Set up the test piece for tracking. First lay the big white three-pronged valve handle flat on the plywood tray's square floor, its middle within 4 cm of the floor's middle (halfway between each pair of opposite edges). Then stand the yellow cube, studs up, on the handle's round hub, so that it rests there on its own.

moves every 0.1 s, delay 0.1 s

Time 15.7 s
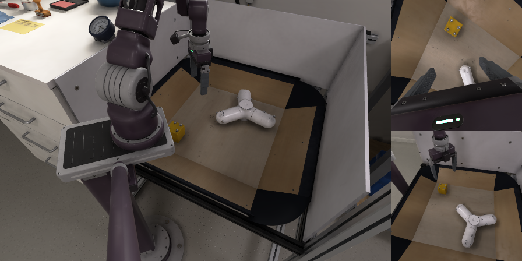C548 R501628423500600500469500595110e484508395

hold
R507505504
R518513509500499499500
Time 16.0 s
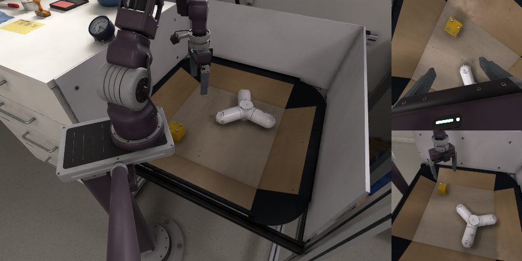C548 R502628423500600500469500595110e485508395

R530523514501499498500
R539529518501498497500
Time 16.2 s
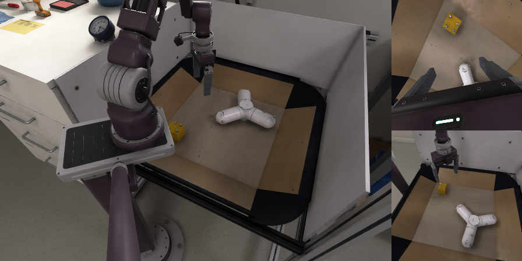C548 R507633426501600500468500595110e489513398

R544532520502498496500
R545534521502498496500
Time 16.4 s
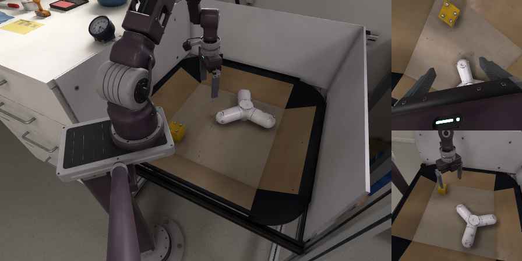C548 R515639430503600501466500594110e494519402

R545535522502498496500
R544535522502498496500
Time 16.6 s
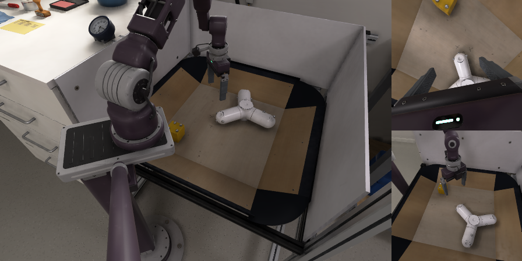C548 R524646434505600501465500594110e499528405

R543535521502498496500
R542537520502498496500
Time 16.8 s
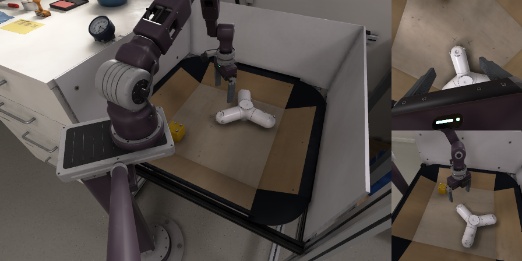C548 R532653438507600502464500593110e504537407

R540539520502498496500
R539541519503498496500
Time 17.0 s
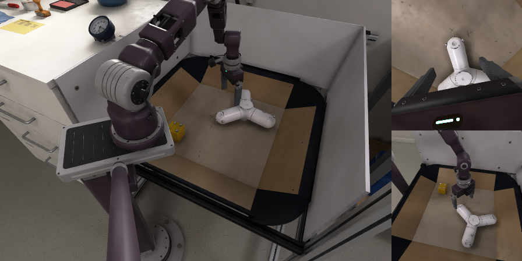C548 R540660442508600503463501593110e508547408

R533540515502498496500
R523536510502498496500
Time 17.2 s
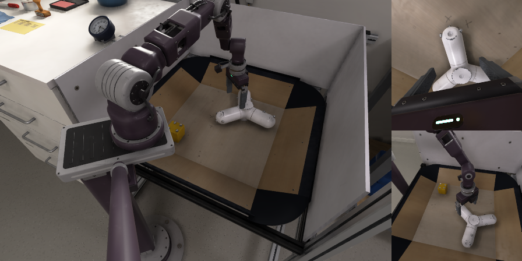C548 R547668445510599504462500592110e511558408

R513525506
R506512503
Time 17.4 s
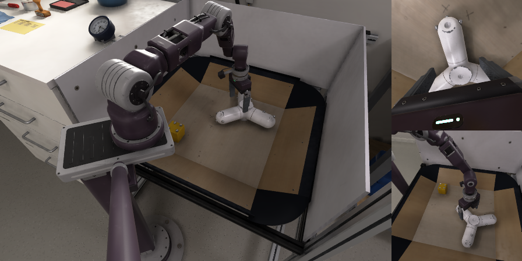C548 R550674446512599504461501592110e512565408

R502503502
hold
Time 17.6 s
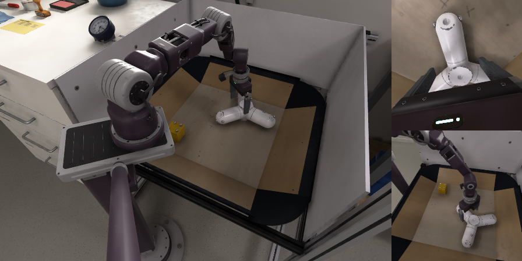C548 R550675446513599505461500592110e512566408

hold
R498513500
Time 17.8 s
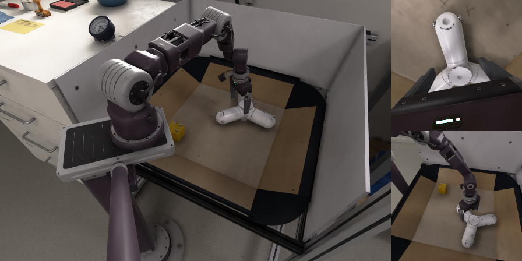C548 R550675446513599505461500592110e512565408

R497527499
R498539499
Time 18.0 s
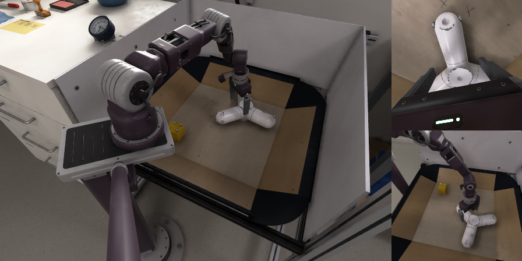C548 R550680446513599505461500592110e512570408

R500540500501500500460
R501531500501500500460
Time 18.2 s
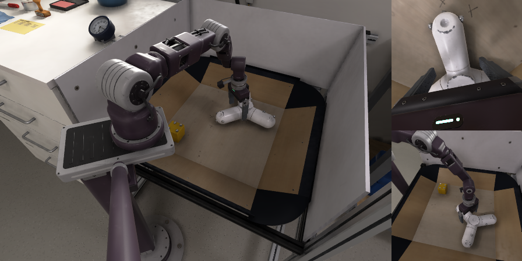C548 R549688446513599505461500592110e511578408

R501517501501500500460
R501507501
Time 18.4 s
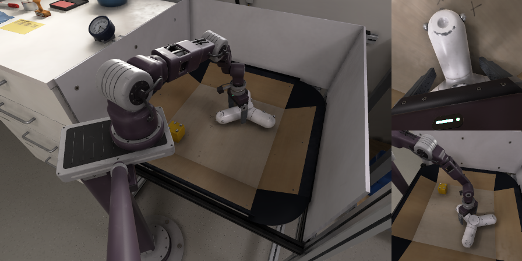C548 R550692446512599506461500592109e511583407

R501502500500500500460
R500500500500500500465
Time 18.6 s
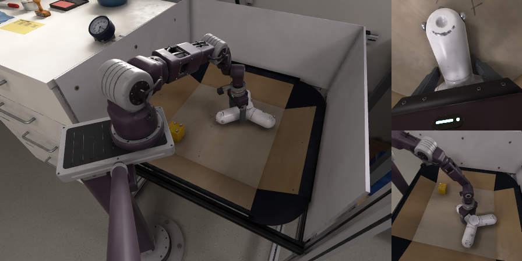C548 R550692446512599506461500592069e511584407

R500500500
hold
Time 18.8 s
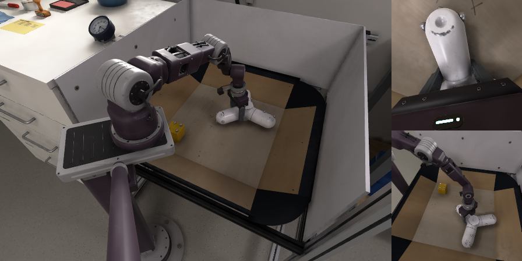C548 R550692446512599506461500592065e511584407

hold
hold
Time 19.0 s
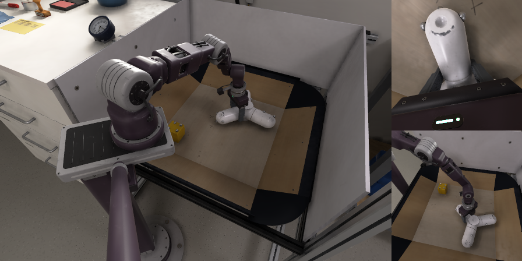C548 R550692446512599506461500592065e511584407

R494488498
R486477494
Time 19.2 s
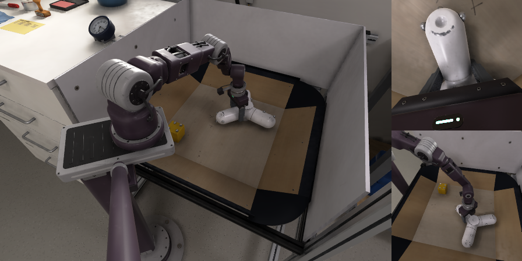C548 R549691446512599506461500592065e511582407

R476473488
R466478480
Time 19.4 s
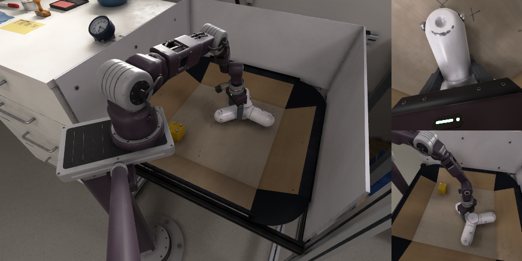C548 R545686444512599506460499592065e509572410

R458487475
R457496475
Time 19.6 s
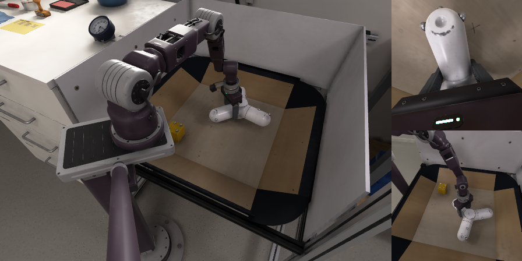C548 R537683439513599507461499592065e504563413

R463505479
R472510484
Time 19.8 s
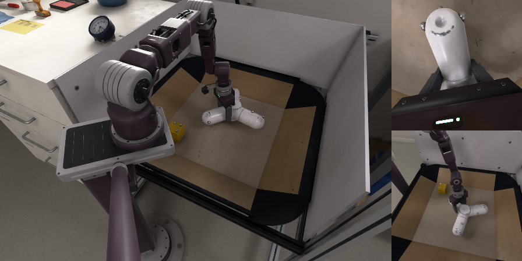C548 R529684435512599506461499592065e498561416

R484508491
hold
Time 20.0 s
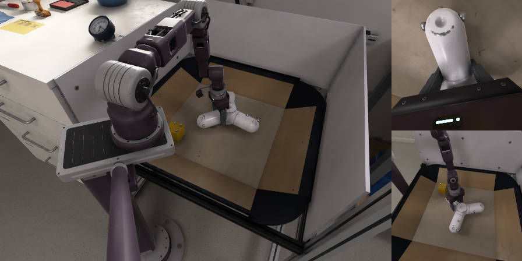C548 R525686432512599506461500592065e495562417

R499500499
R500499500500500499500
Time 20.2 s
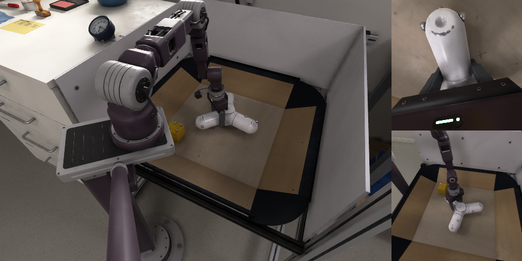C548 R525686432512599505461500592065e495562417

hold
hold
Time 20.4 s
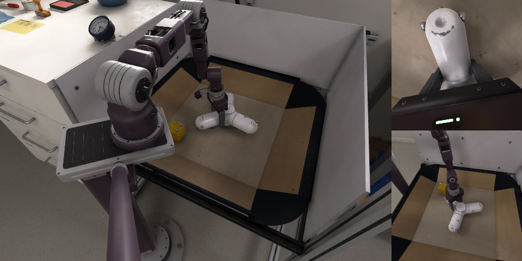C548 R525686432512599505461500592065e495563417

R500508500
R500516500
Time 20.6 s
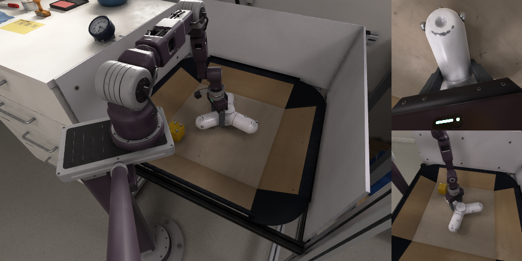C548 R525687432512599505461500592065e495563417

R500516500
R500510500501500499540
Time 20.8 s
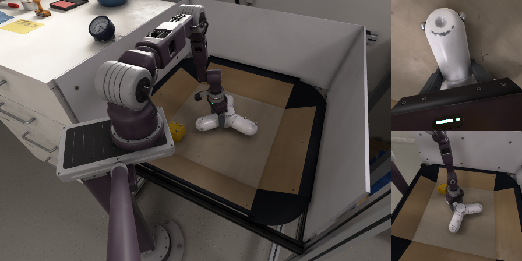C548 R525691432512599505461500592065e495567418

R500504500501500499540
R500501500500500500540
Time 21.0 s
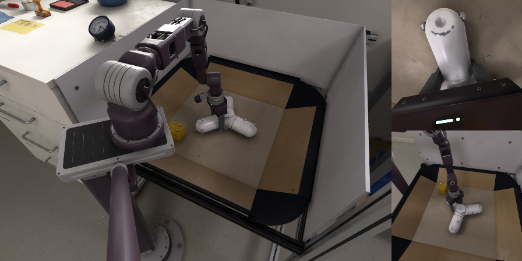C548 R525692432513599506461500592065e495568418

R500500500500500500540
R500500500500500500532
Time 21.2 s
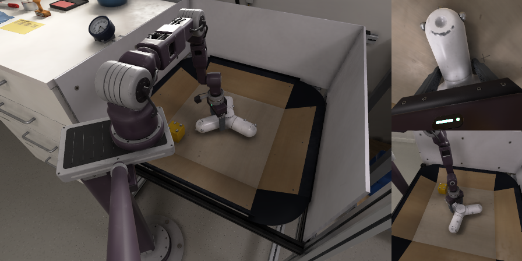C548 R525692432512599506461500592100e495568418

hold
hold
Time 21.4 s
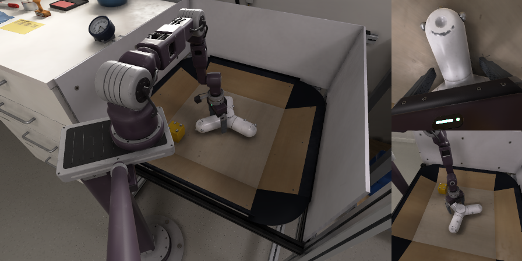C548 R525692432513599506461500592110e495568418

hold
R495486498
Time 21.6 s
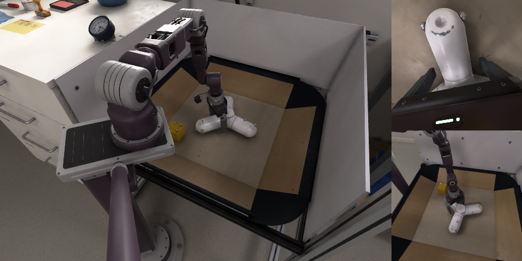C548 R525692432513599506461500592110e495568418

R489472496
R478466493500497500500
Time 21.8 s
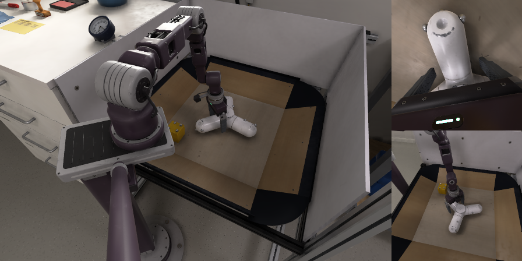C548 R523687432513599506461499592110e493563418

R469469490499493500500
R462475488499487500500
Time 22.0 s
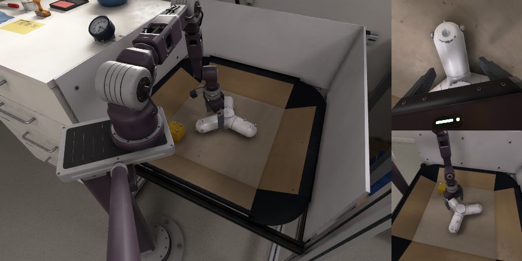C548 R518681430513599507457499590110e488556419

R459480487499482500500
R457486486499480500500
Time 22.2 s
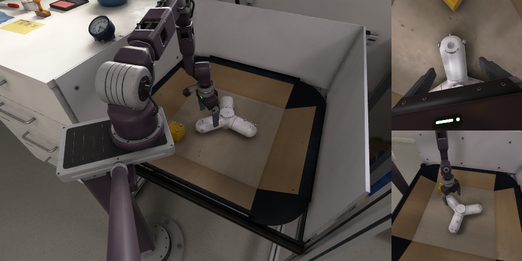C548 R510677427512599508447500585110e482551420

R455489486499479500500e476485501
R456492486500480501500e489486498
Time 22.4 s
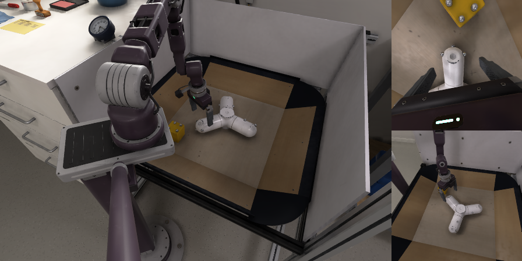C548 R501674425512599510435500576110e475548421

R456494486499480501500e498488497
R455496487499480501500e499493498
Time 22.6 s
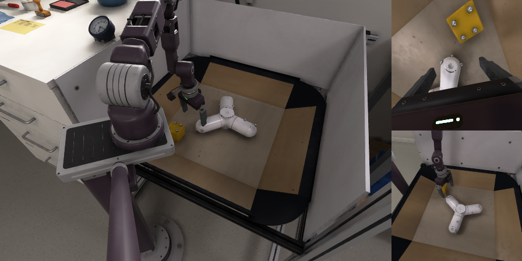C548 R493673422510599511426500567110e474546420

R454499487499480501500e499498499
R459504487499482501500e499505501
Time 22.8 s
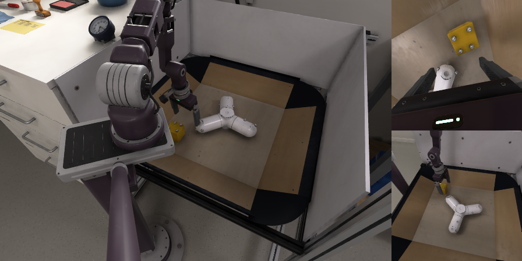C548 R484672420509599512417500556110e474545420

R467508489499486501500e500510503
R481507494499492501500e501509502
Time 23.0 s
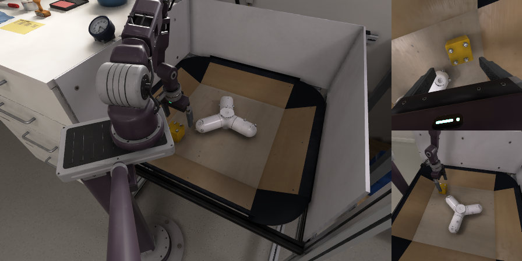C548 R477674417507599513412500547110e473547421

R492503497
hold
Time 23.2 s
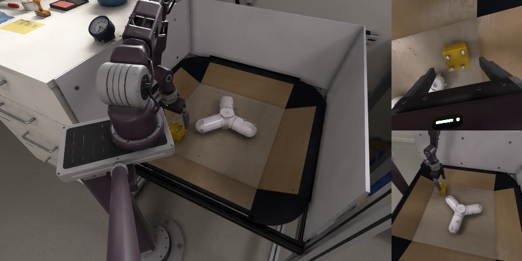C548 R475674417507599512411500545110e473548421

hold
hold
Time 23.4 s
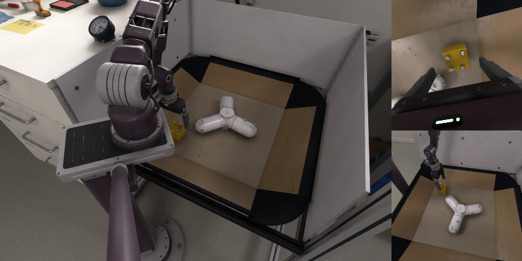C548 R475674416506599512411500545110e473548421

R500514501e509515502
R499528501e517531503
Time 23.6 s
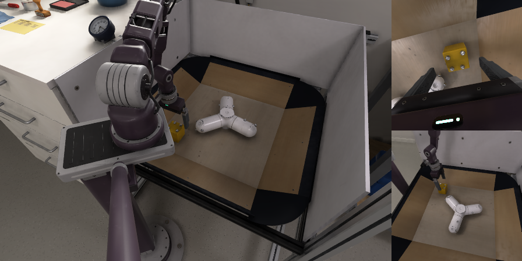C548 R475676417506599512411500545110e474550421

R499539500e521543503
R500540499501500500460e521544500
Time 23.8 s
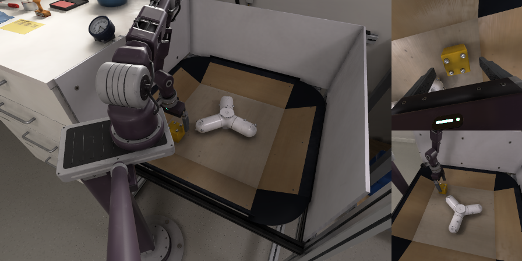C548 R475684417506599512411500545110e478558422

R500530499501500500460e517533499
R500517500500500500460e513519498
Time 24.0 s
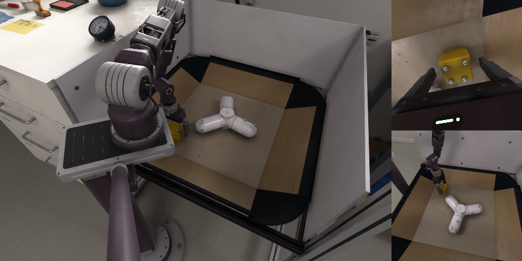C548 R475691416506599512411500545110e481565422

Re507507498
R500502501500500501460
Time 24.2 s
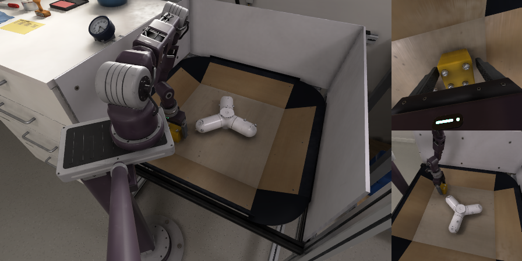C548 R475692417507599512411501545072e483567421

R500500500500500501480
R500500500500500500500
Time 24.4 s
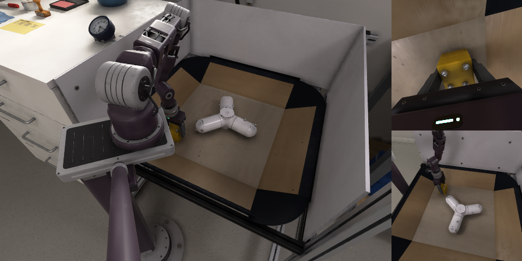C548 R475692417506599512411500545065e484567421

hold
hold
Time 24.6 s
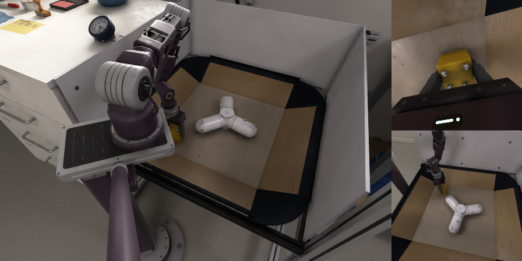C548 R475692417506599512411500545065e483567421

hold
R500480500e508482497
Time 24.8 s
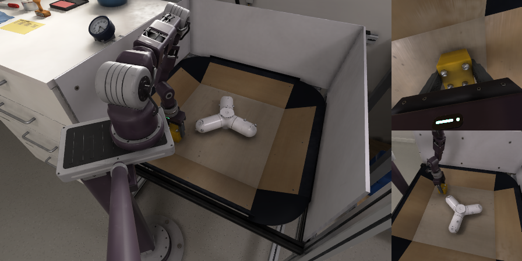C548 R475692417506599512411500545065e483567421

R501460500
R507446502
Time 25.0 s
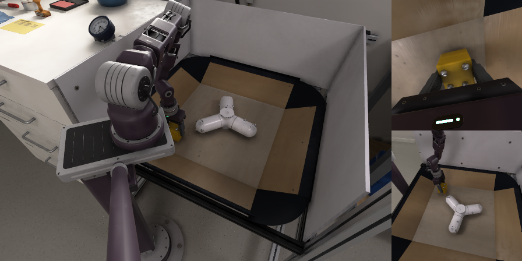C548 R475685417506599513411500545065e485560421

R511446503
R510463503
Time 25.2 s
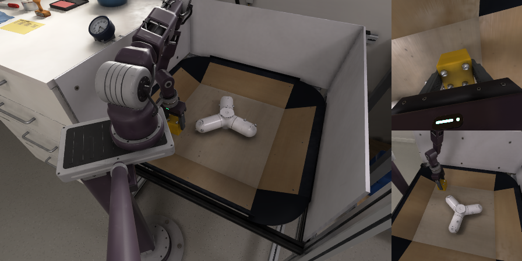C548 R477674417506599513411500545065e485549419

hold
hold
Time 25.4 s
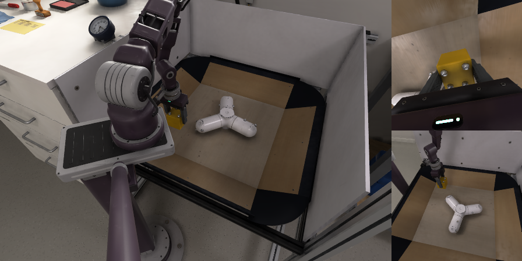C548 R478670418506599512411500545065e484544418

R500500500
R500499500
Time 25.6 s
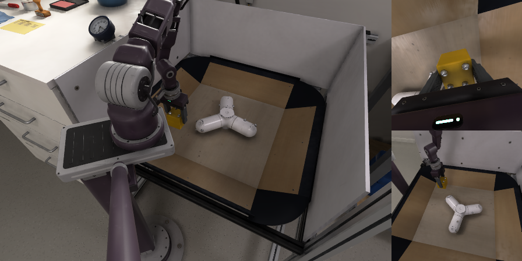C548 R478670418506599512411500545065e484544418

R507497503
R521493507
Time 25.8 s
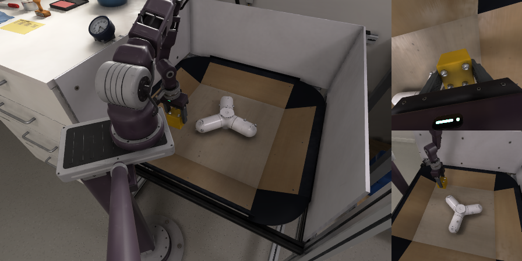C548 R479670418506599512411500545065e484544418

R535491511
R546491515
